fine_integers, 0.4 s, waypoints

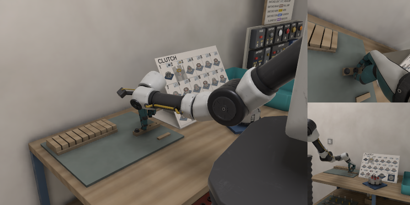R 624 -341 39, 0 0 -100, 76 -65 0, 10, tips 15 29 124, 15 65 126, 6 44 74, -10 40 66, -21 39 59. Base. Camera 19 395 512, 56 -74 -37, -80 -60 -1
62426,-34106,3878,28507,13136,23,967,1477,2940,12401,1497,6457,12552,587,4357,7399,-1005,4050,6589,-2135,3925,5918,0,0,0

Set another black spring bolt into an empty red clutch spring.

62435,-34161,3862,28517,13140,3,284,1477,3340,12401,1557,5865,12557,575,4360,7412,-1007,4043,6564,-2110,3936,5916,-1,4,-5
